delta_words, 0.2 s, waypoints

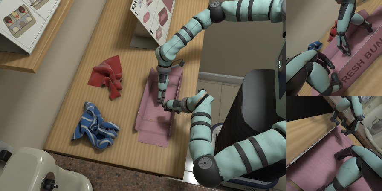R 5 1026 603, -1 100 -2, -27 -3 -96, 81, tips 14 -8 103, 18 89 104, 3 90 105. L 35 995 489, -12 99 3, 95 12 -29, 5, tips 14 -29 84, 14 -57 92, 6 -37 63. Base. Camera 1038, -8 86 50, 100 9 0

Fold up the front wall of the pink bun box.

R right 2 down 11 tipaway 1 tipright 1 close 10t501503500i500500500m503495502 L left 23 down 10 away 5 tipaway 0 open 1t502502505i500501500m500500500 B500500500
